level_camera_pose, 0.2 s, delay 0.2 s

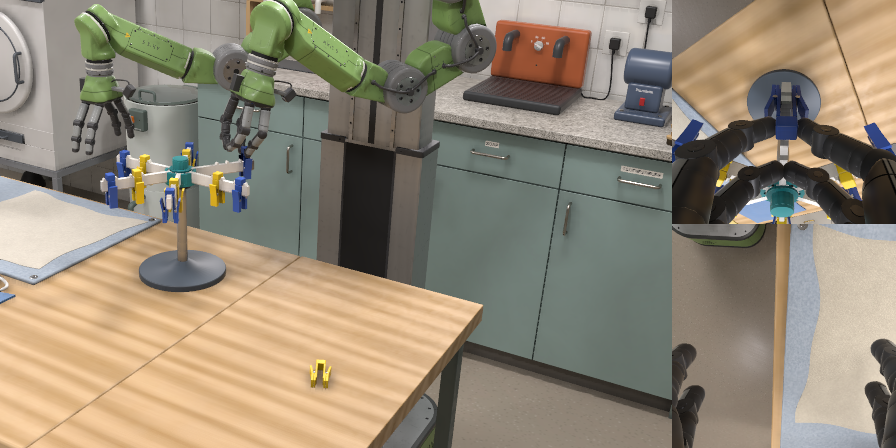R -496 577 1841, 0 100 0, -40 0 -91, 126, tips 18 -74 147, 18 74 147, -18 74 147, -18 -74 147. L -168 495 1575, -27 95 -16, 52 0 -85, 11, tips 18 15 146, 18 -12 147, -18 -7 144, -18 7 144. Base. Camera 741, 2 38 92, 100 -5 0
R376644710500600500460500409126t500500500i500500500m500500500r500500500 L458624644473595484552500415011t500500500i500500500m500500500r500500500 B500500500

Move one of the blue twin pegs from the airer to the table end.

L458611644474595484552500415000t500488495i500517493m500509496r500491496
